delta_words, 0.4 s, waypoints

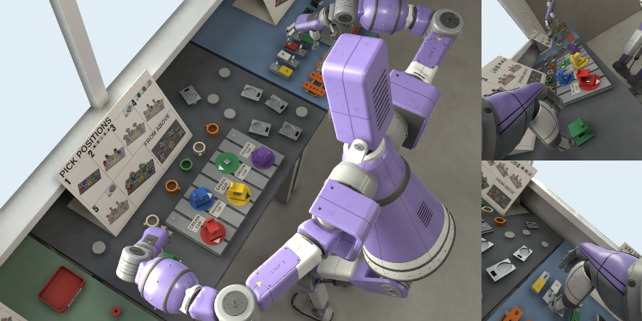R 238 1440 1179, -1 100 0, -93 -1 36, 63, tips 15 7 125, 23 86 125, 6 86 125, -10 40 66. L -188 1521 496, 0 100 0, -27 0 -96, 55, tips 15 -11 125, 24 -82 125, 6 -82 126, -10 -41 66. Base. Camera 1623, 2 89 46, 100 -2 0

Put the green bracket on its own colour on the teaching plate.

R right 0 close 1t500500500i500500500m500500500r500500500 L right 1 down 86 near 2 ccw 1 open 1t500500500m500500500r500500500
